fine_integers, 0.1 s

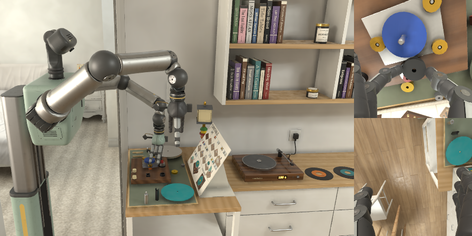R 571 -198 453, 0 0 -100, 0 100 0, 126, tips 0 -75 145, 23 74 147, 0 74 147, -23 74 147. L 491 371 95, -1 -4 -100, 28 96 -4, 34, tips 0 28 145, 23 -90 140, 0 -24 147, -23 -87 141. Base. Camera 519 -1475 954, 4 95 -32, 100 -3 2
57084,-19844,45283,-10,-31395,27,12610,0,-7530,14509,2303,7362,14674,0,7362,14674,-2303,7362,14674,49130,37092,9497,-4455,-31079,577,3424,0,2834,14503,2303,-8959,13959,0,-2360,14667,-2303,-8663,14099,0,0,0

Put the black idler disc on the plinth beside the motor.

57099,-19831,45276,-9,-31395,20,12610,0,-7528,14510,2303,7360,14675,0,7360,14675,-2303,7360,14675,49143,37055,9313,-4460,-31085,577,1946,0,2400,14334,2303,-9333,13670,0,-1713,14498,-2303,-8679,14076,8,-13,-3
